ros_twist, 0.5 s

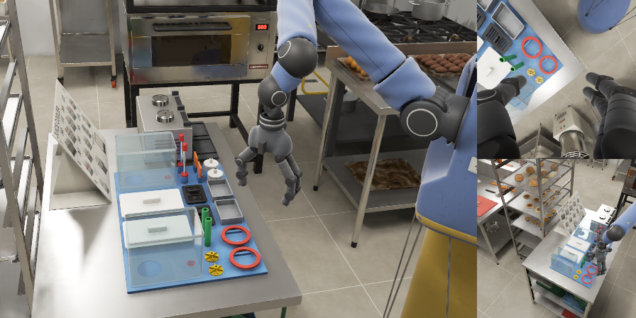R 528 -514 261, 0 2 -100, -1 100 2, 110, tips 0 -68 177, 15 64 178, -15 64 178. Base. Camera 1535 -42 1000, -75 -42 -51, -51 86 6

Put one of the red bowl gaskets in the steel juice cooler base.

twist: {linear: {x: -0.068, y: -0.140, z: -0.183}, angular: {x: 0.00, y: 0.00, z: 0.00}}
gripper: {position: 0.099}
thumb: {thumb_x: 0.000, thumb_y: 0.010, thumb_z: 0.001}
index: {index_x: 0.000, index_y: -0.009, index_z: 0.000}
middle: {middle_x: 0.000, middle_y: -0.009, middle_z: 0.000}
cmd_vel: {linear: {x: 0.000, y: 0.000}, angular: {z: 0.000}}
